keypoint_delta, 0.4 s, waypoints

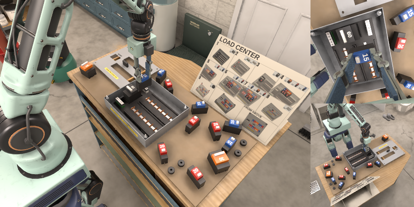R -56 600 687, -2 100 -1, 76 2 64, 37. Base. Camera 774, -1 75 66, 100 1 0

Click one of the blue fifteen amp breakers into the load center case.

R511519497512501508493500494
